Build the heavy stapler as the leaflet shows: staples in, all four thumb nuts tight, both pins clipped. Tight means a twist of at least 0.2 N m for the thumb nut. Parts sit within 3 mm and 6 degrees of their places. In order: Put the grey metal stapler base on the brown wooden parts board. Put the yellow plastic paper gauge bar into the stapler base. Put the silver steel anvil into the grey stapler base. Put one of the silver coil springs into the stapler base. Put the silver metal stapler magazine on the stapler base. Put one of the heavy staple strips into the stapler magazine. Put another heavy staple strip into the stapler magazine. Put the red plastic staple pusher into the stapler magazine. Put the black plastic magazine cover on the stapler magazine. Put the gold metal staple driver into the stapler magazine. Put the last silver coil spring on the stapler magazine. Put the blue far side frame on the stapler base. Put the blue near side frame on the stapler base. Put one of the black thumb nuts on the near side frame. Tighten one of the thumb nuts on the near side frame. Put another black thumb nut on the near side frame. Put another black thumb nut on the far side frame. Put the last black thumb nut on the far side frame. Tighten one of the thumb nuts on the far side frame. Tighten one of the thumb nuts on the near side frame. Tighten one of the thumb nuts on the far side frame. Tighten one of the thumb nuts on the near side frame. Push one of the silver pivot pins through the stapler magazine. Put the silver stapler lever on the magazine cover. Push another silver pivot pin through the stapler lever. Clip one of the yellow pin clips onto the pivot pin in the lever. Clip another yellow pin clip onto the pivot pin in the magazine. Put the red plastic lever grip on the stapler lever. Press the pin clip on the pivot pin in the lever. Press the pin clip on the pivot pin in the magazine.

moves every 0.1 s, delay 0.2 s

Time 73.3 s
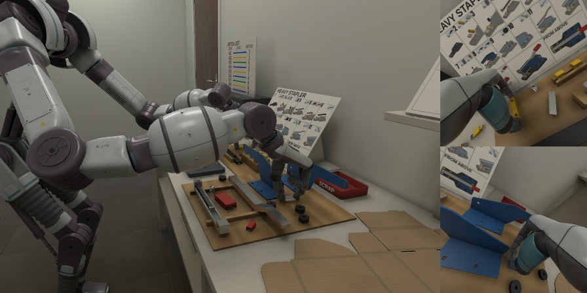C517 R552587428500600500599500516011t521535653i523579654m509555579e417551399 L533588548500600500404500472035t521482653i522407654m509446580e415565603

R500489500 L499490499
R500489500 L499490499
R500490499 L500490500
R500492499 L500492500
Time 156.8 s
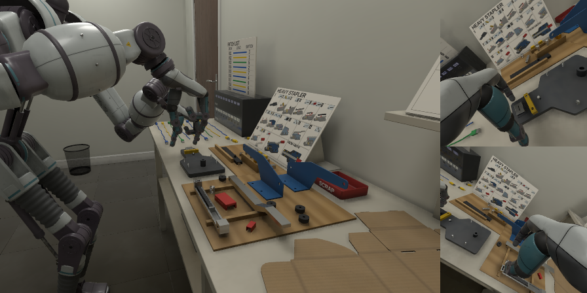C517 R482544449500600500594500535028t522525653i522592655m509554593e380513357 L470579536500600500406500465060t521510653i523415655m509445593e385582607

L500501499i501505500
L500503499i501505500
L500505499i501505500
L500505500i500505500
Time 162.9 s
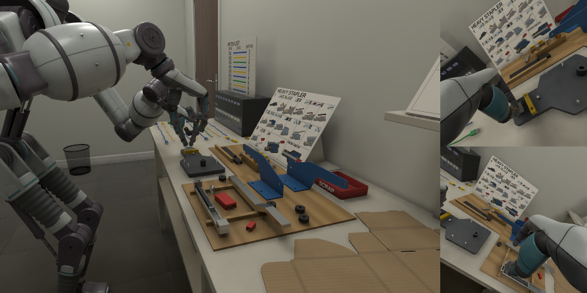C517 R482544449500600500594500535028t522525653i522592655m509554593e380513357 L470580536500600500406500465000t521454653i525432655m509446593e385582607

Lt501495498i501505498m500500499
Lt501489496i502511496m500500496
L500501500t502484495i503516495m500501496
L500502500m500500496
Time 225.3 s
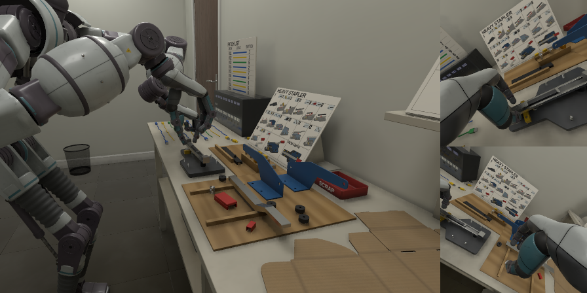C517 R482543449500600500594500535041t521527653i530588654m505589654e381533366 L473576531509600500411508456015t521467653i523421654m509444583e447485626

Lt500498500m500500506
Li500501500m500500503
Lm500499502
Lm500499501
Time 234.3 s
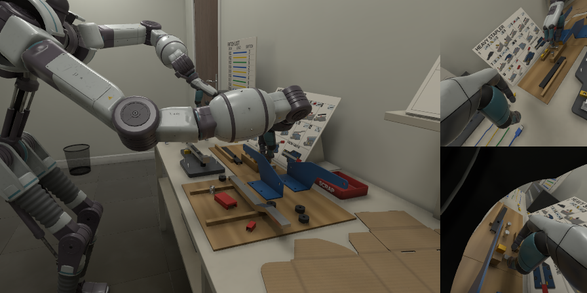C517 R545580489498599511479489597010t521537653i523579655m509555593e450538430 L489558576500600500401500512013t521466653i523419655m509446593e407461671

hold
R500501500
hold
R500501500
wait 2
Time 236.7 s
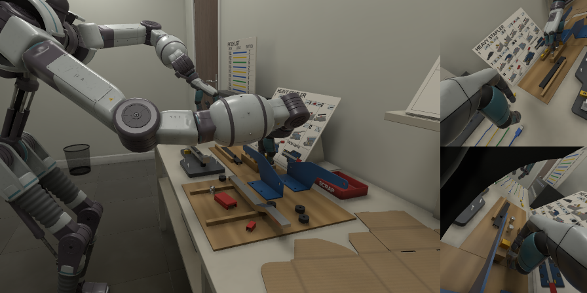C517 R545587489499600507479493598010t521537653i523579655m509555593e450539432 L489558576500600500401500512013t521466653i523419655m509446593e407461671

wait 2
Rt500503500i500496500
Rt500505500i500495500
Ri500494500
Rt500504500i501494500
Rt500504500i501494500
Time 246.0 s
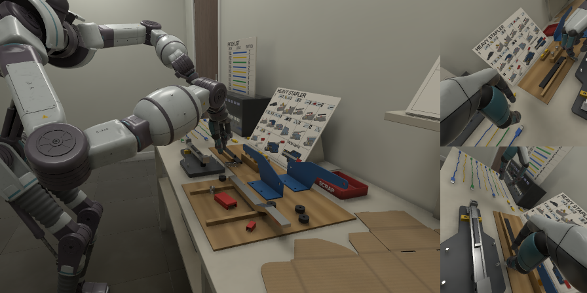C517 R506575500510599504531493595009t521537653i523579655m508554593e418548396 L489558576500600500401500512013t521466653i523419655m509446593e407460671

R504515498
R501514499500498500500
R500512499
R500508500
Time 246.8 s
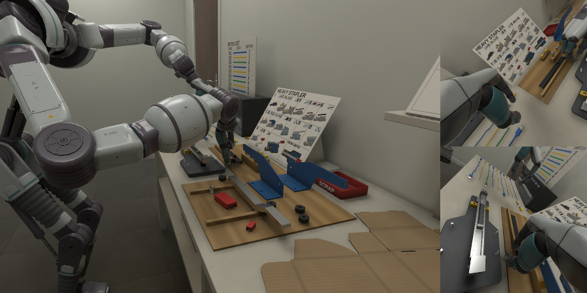C517 R510583498510599506516493599009t521537653i523579655m508554593e420548398 L489558576500600500401500512013t521466653i523419655m509446593e407460671

R500502500
R500504500
R500505500
R500506500
R500506500
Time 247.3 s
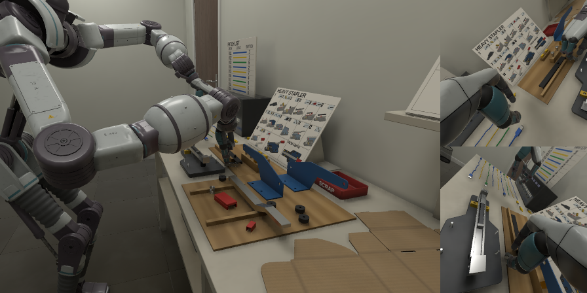C517 R510583498510599506516493599009t521537653i523579655m508554593e419548398 L489558576500600500401500512013t521466653i523419655m509446593e407460671

R500506500
R500507499
R501506500
R501506500
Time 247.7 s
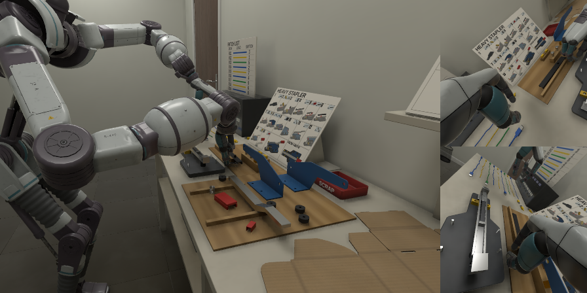C517 R510586498510599506516493599009t521537653i523579655m508554593e419549398 L489558576500600500401500512013t521466653i523419655m509446593e407460671

R500504501
R499503500
R499503500
hold
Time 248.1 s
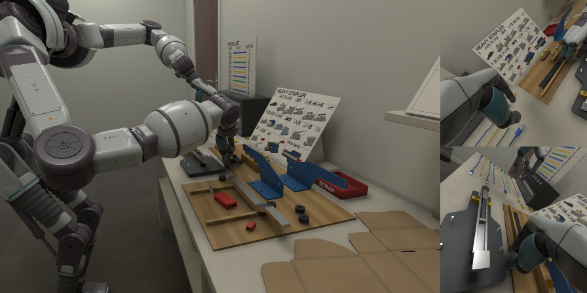C517 R510588498510599506516493598009t522537653i523579655m508554593e419550399 L489558576500600500401500512013t521466653i523419655m509446593e407460671

hold
Rt500503500i501495500
Rt500505500i501494500
Ri501493500
Rt499506500i501492499
Rt499506500i501491499
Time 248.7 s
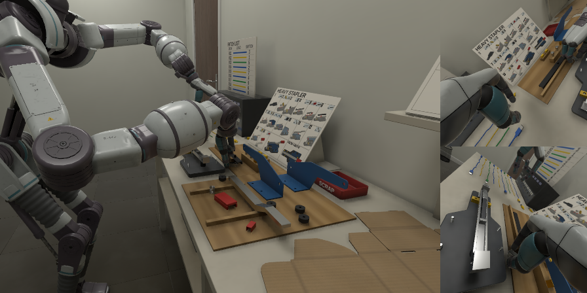C517 R510588498510599506516492598007t522538653i523578656m508554593e418550399 L489558576500600500401500512013t521466653i523419655m509446593e407460671

Rt499505500i501491499
Rt500502499i501495498
Rt500504498i501494497m500500497
R500503499m500499496
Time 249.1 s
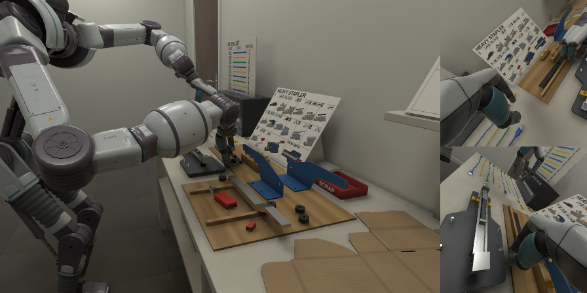C517 R510587498510599506516492598001t521543654i524573656m508554593e418550399 L489558576500600500401500512013t521466653i523419655m509446593e407461671

R500501499t501505499i501493499
R500498499m500500496
R500496499
R500494500
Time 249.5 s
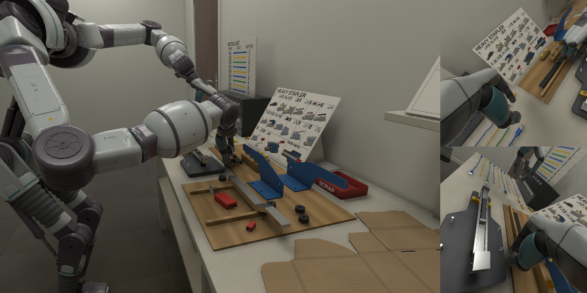C517 R510588498510599506516493598000t521543653i524573655m508553590e418550399 L489558576500600500401500512013t521466653i523419655m509446593e407461671

R500493500m500501498
R500494500
R501496500
R501498500
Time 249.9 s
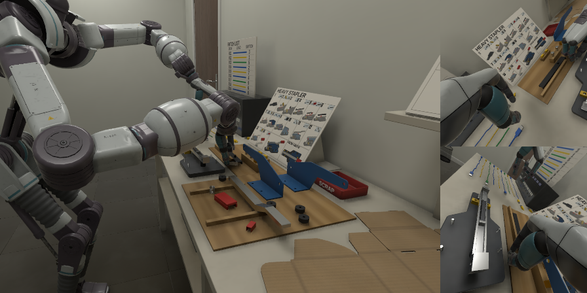C517 R510586498510599506516493599000t521542654i524572656m508554587e419549398 L489558576500600500401500512013t521466653i523419655m509446593e407460671

hold
hold
R498495501 L500500500498500500500t500499500i500501500
R496488504 L499499499495499499500t500497499i500502499
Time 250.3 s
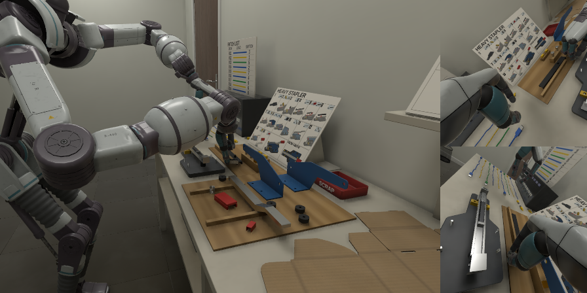C517 R510585498510599506516493599001t521542654i524572656m508555586e419549398 L489558576500600500401500512013t521466653i523419655m509446593e407460671

R494476508 L498499498491497499500t500499500i500501500
R492467511500500501500 L496499498488496498500t500497500i500502500
R492466512503502504500 L495499498486496498500t501494499i501506499m500500497
R493473512505505507500 L495499497484495498500t501488497i501511497m500501496e479515514
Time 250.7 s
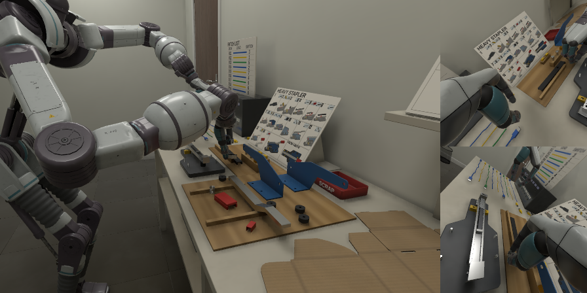C517 R509578500510599506516493599001t521542654i524572656m508555586e420548398 L489557575501600492400502509011t521464653i523420654m509446593e404462673

R495483510508507510500e503501503 L496499496483495498500t500502500i500498500m500500501
R496491509510507513500 L496499495483495498500
R497493508511508513500 L496497495484495497500t499508502i499492502
R495497509511509514500 L494500495484495498500
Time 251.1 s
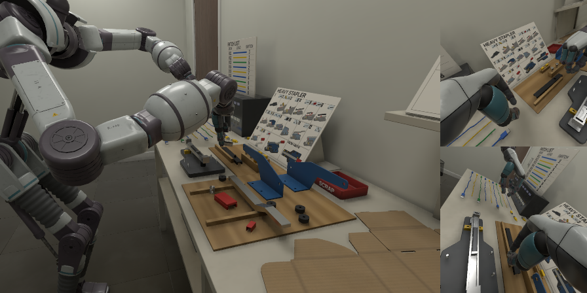C517 R506568505500599513524487596001t521542654i524572656m508555586e423547399 L487557573505595471400506502002t522458652i524425653m509446591e397469679

R496496508510509513500 L495499496483495498500
R496494508510508513500 L496499496483494497500
R496495508511508513500 L496500495483494497500
R496495509511509514500 L496501494483495497500
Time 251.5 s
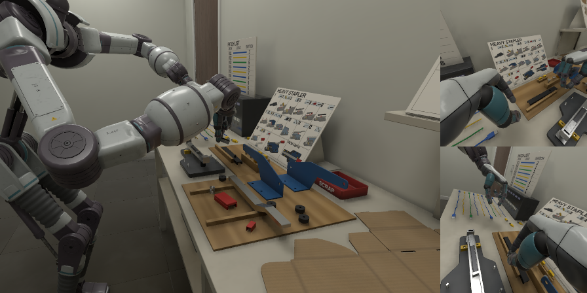C517 R504565509485595529538479590001t521542654i524572656m508555586e421550401 L486555570510586450401507493011t521464653i523420655m509446593e388477683

R496496509510509514500 L495500494483495498500
R496496509510509513500 L495500494483495498500
R497496508511509513500 L495500495483495497500
R495497508511508513500 L495501495483495497500e482529501
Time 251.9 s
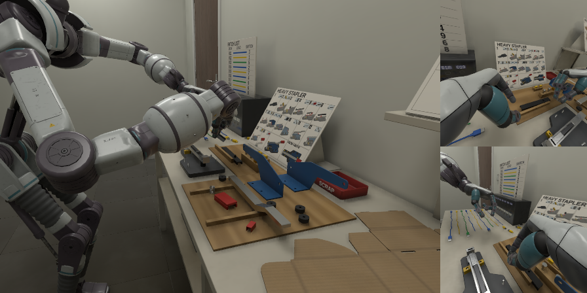C517 R501563513472585545553475581001t521542654i524572656m508555586e418554402 L484555567516573433402507484011t521464653i523420655m509446593e381487685

R495496509511508513500 L495501494483495497500
R494496509510508513500 L496501493483494498500
R494498509510509513500 L496502494484494498500e483534497
R494497508510509513500 L496500494484495497500
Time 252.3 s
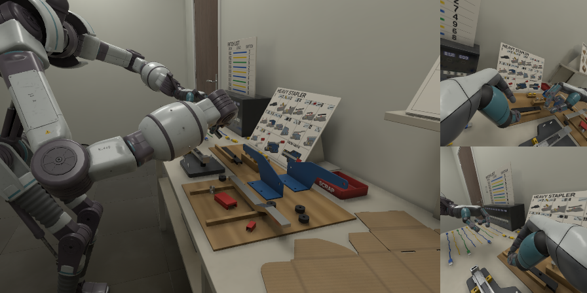C517 R499560517464571561567474570001t521542654i524572656m508555586e413559404 L482554564523555420403506476011t521464653i523420655m509446593e374498686

R494498508510508513500 L496500493484495497500
R494496509510508512500 L496502492484495498500
R494496510510508512500 L499503489487496498500
R494497509511509513500 L503504484491497498500
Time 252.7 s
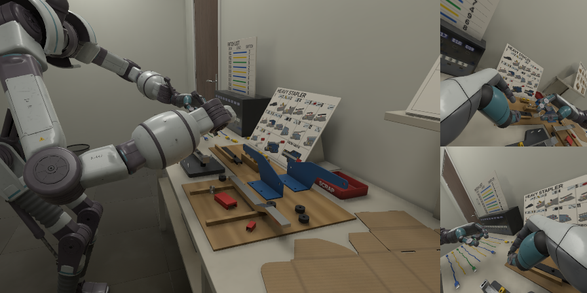C517 R497558521460554574579479558001t521542654i524572656m508555586e407564406 L481553561531536412405502468011t521464653i523420655m509446593e367511685

R495497508511509513500 L506505481e505532485
R494497509511509513500 L508506480e507529485
R493496510511508513500 L508506480e508527485
R493497510510508514500 L507505480e509526484
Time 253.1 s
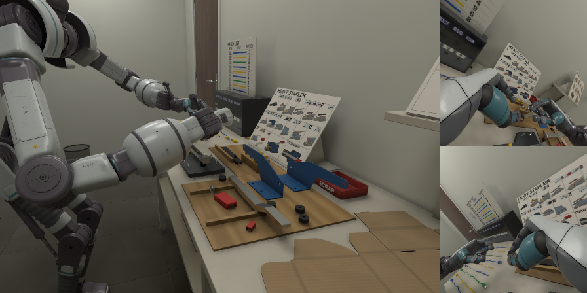C517 R495556525462536585588486545001t521542654i524572656m508555586e400569408 L482554554534526410406500465011t521464653i523420655m509446593e365525680

R493497509510508513500 L506505481e508524485
R494496508510508512500 L506505483
R495498506508507509500 L505504487
R497499505505505506500 L504503492
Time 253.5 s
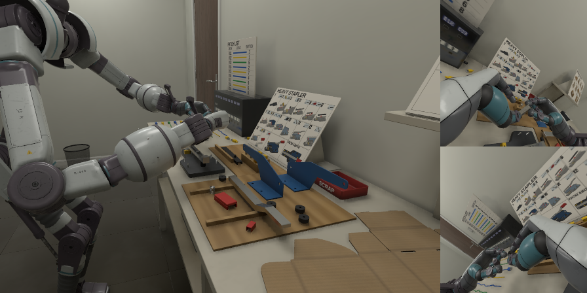C517 R492554530468516593594497533001t521542654i524572656m508555586e393574410 L485556547534526410406500465011t521464653i523420655m509446593e368535674

R499499503503502503500 L502501496
hold
hold
hold
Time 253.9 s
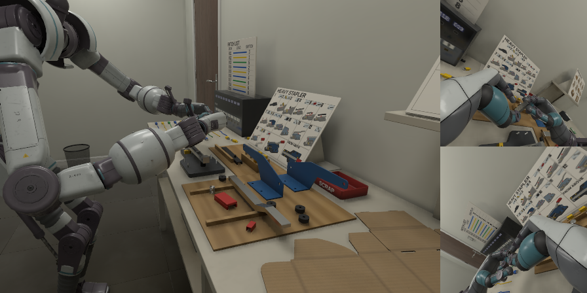C517 R492553531472507596596502528001t521542654i524572656m508555586e388576411 L486557544534526410406500465011t521464653i523420655m509446593e371539671

L501501499
L502501498
L503502496499500500500
L504502495499499499500
L504503494
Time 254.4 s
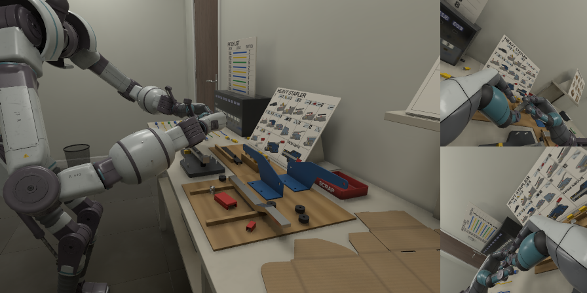C517 R492553531472507596596502528001t521542654i524572656m508555586e388577412 L487558543534526410406500465011t521464653i523420655m509446593e371539671

L503502494499500499500
L503502492
L503502492
L503502492
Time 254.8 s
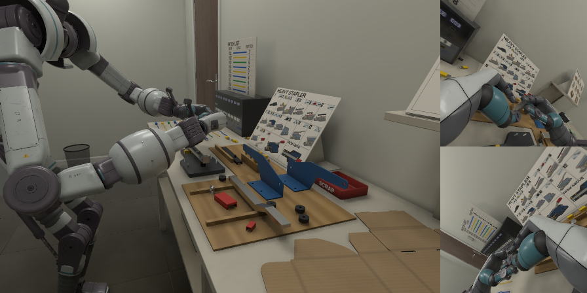C517 R492553531472507596596502528001t521542654i524572656m508555586e388577412 L488558541535524409407501464011t521464653i523420655m509446593e372542668

L502502494
L501502495
L501501497
hold
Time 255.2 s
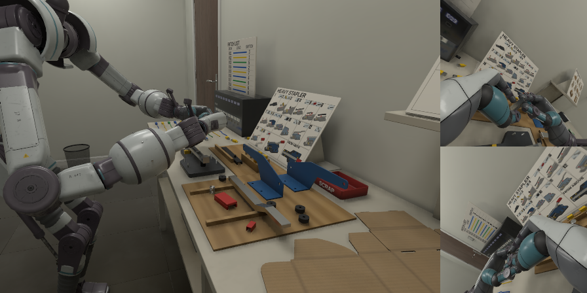C517 R492553531472507596596502528001t521542654i524572656m508555586e388577412 L489559537535524409406501465011t521464653i523420655m509446593e374545666

hold
L500500500
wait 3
L499500501
L498500502
hold
L499499501
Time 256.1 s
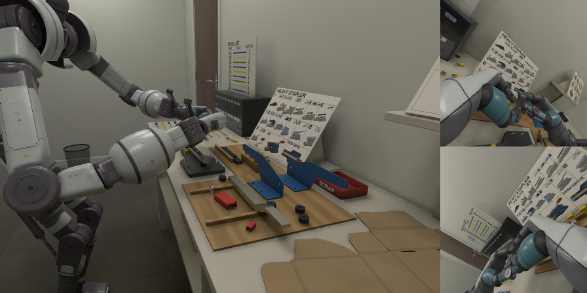C517 R492553531472507596596502528001t521542654i524572656m508555586e388577412 L489559537535524409407501465011t521464653i523420655m509446593e374545665

hold
hold
hold
Lt500496500i500502500
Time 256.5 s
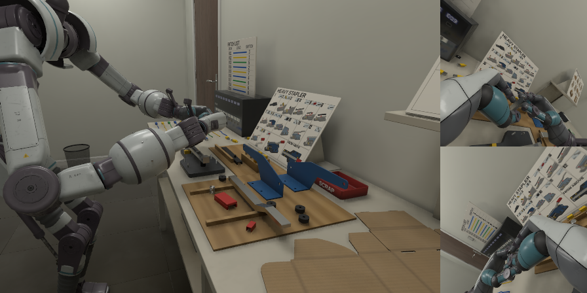C517 R492553531472507596596502528001t521542654i524572656m508555586e388577412 L489559537535524409407501464011t521464653i523420655m509446593e374545666

Lt500494500i500504500
hold
Lt500495500i500504500
Lt500496500i500504500
Lt500496500i501504500
Lt500496500i500502500
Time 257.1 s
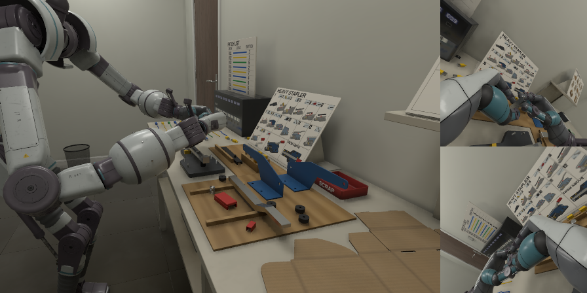C517 R492553531472507596596502528001t521542654i524572656m508555586e388577412 L489559537535524409407501465004t521458653i524424655m509446593e374545666

Lt500498499i500502499m500500499
Lt500497499i500503499m500500497
Lt500496499i501505499m500501496
Lm500501496
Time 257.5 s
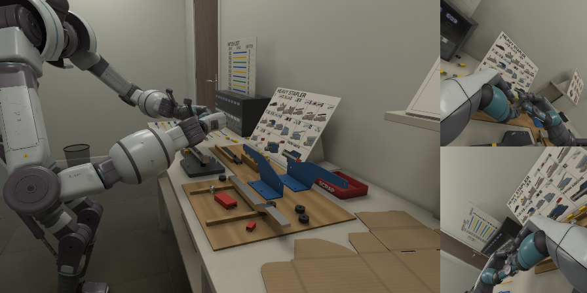C517 R492553531472507596596502528001t521542654i524572656m508555586e388577412 L489559537535524409407501465000t521456654i524425655m509446593e374545666

Lm500500496
hold
hold
Rt501503499i500498499
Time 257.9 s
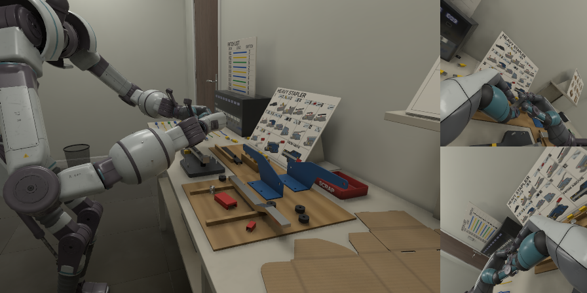C517 R492553531472507596596502528001t521542654i524572656m508555586e388577412 L489559537535524409407501464000t521456654i524426655m509446588e374545666

Rt501500500i500499500
Rt500499500i500501500 Lm500500499
Rt500499500
Rt500499500i500501500
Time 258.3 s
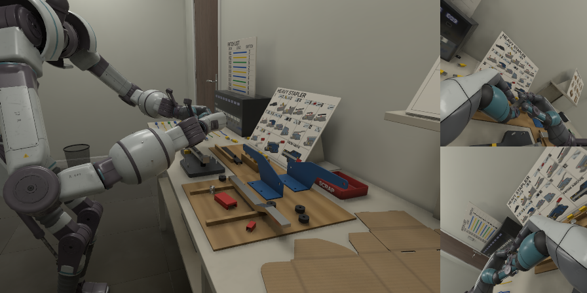C517 R492553531472507596596502528002t521541654i524572656m508555586e388577412 L489559537535524409407501464000t521456654i524426655m509446587e374545666

Rt500499500i500502500
Rt500495500i499505500
Rt500493499i499508499m500500503
Rt500492499i499509499
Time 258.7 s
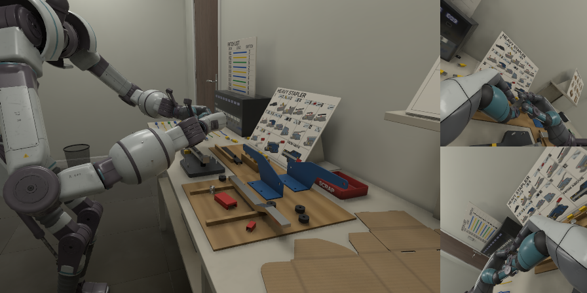C517 R492553531472507596596502528004t521540654i524574656m508555586e388577412 L489559537535524409407501465000t521456654i524426655m509446586e374545666

Rt500496499
Ri500503500m500500503
Rt501501500
Rm500500503
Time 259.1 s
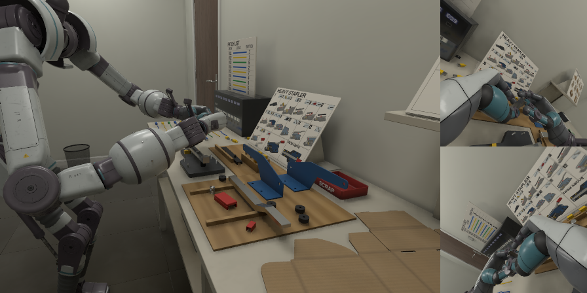C517 R492553531472507596596502528016t521532653i523582655m509555589e388577412 L489559537535524409407501465000t521456654i524426655m509446586e374545666

Rm500500502
Rm500500502
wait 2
R500500498 Lt502496499m500500499
R501500494
R503500489
R504500485
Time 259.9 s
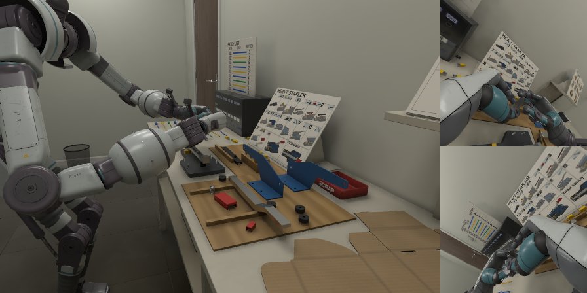C517 R492553531472507596596502528015t522533653i523583655m509555593e388577412 L489559537535524409407501465000t521456654i524426655m509446586e374545666

R505499483
R506498483
R505499487
R503500492
